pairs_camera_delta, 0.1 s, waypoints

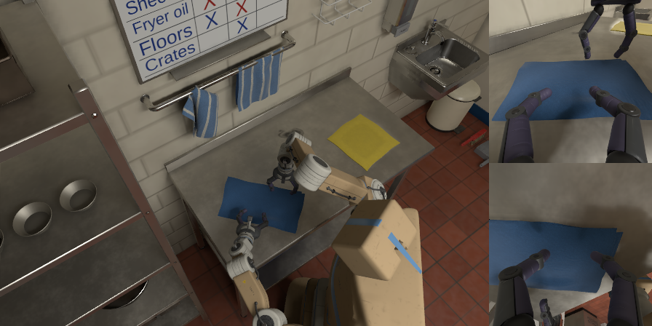R 159 116 1574, 0 64 77, 98 16 -13, 65, tips 0 -41 146, 0 40 147. L 39 204 1510, 22 -49 84, 97 18 -15, 60, tips 0 38 146, 0 -38 147. Camera 2299, -3 -56 -83

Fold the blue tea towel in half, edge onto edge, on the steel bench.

R: position x=-37 y=-7 z=+7 rotation rx=+1.2 ry=+0.4 rz=+0.2 grip=+1 thumb thumb_x=+0 thumb_y=+0 thumb_z=+0 index index_x=+0 index_y=+1 index_z=-1 | L: position x=+0 y=+0 z=+0 rotation rx=+0.1 ry=+0.2 rz=+0.1 grip=-1 thumb thumb_x=+0 thumb_y=+1 thumb_z=+0 index index_x=+0 index_y=+0 index_z=+0
